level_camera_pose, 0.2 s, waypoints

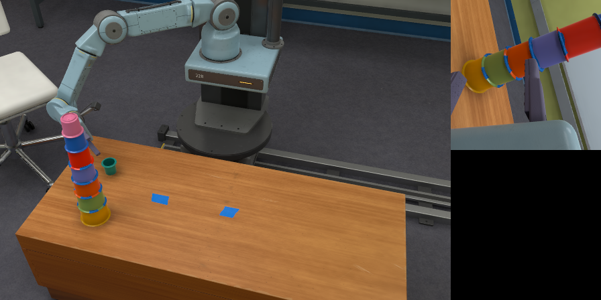R -444 991 1181, 62 6 -78, -17 -96 -21, 72. Base. Camera 1582, 0 66 75, 100 0 0
R389748545562506422483404479072 B500500500

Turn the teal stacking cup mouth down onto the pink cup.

R388753548564512424466416458072
